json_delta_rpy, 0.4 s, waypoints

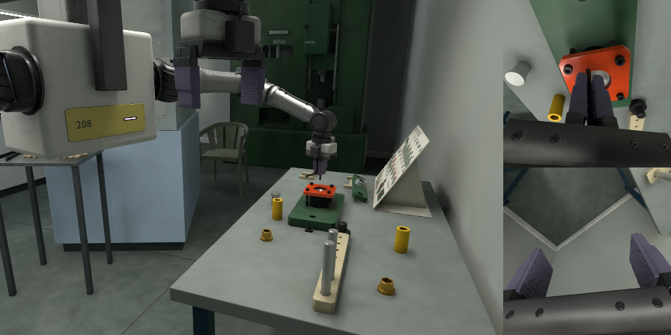R 504 -125 1258, 0 0 -100, 30 96 0, 94. L 378 621 964, 0 0 -100, 98 -18 0, 5. Base. Camera 791 -517 1288, -50 82 -26, 85 52 1

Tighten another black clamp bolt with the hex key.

{"right": {"position": {"x": -0.2, "y": 0.0, "z": -0.2}}, "left": {"position": {"x": 16.0, "y": 2.9, "z": -0.4}, "rotation": {"roll": 0.4, "pitch": 0.3, "yaw": 28.7}, "grip": 0.00}}
